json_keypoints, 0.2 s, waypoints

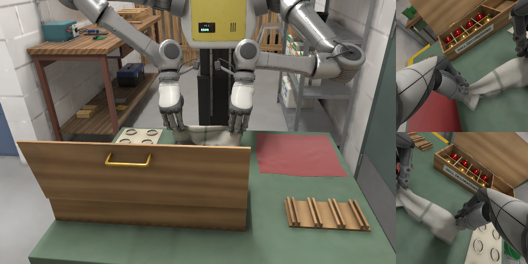R 533 -104 86, -18 8 -98, 98 0 -18, 0, tips 17 43 135, 26 53 135, 7 53 136, -11 52 132. L 534 73 86, -18 -8 -98, -98 0 18, 0, tips 17 -41 135, 26 -52 135, 8 -55 137, -11 -52 132. Base. Camera 1416 73 539, -88 -12 -47, -11 99 -3
{"right": {"points": [555.0, -114.5, 203.8, 523.1, -104.5, 88.1, 542.7, -104.4, 84.4], "thumb": [17.2, 43.0, 134.9], "index": [25.8, 53.0, 135.4], "middle": [7.0, 52.9, 136.1], "ring": [-11.0, 51.8, 131.7]}, "left": {"points": [556.0, 82.5, 203.8, 524.1, 72.8, 88.1, 543.8, 72.9, 84.4], "thumb": [16.9, -41.1, 134.8], "index": [25.6, -52.4, 135.2], "middle": [7.6, -55.2, 136.9], "ring": [-11.2, -51.5, 131.6]}, "base": [0.0, 0.0, 0.000]}

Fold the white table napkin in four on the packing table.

{"right": {"points": [559.8, -116.0, 199.7, 527.0, -106.0, 84.2, 547.2, -105.9, 80.3], "thumb": [23.3, 86.3, 110.3], "index": [17.6, 29.0, 122.2], "middle": [4.7, 38.3, 127.8], "ring": [-11.0, 52.6, 131.7]}, "left": {"points": [562.5, 83.4, 199.7, 530.1, 73.5, 84.1, 549.7, 73.5, 80.3], "thumb": [23.1, -84.6, 110.7], "index": [17.8, -28.7, 122.0], "middle": [4.8, -39.1, 127.4]}, "base": [-0.1, 0.0, 0.000]}
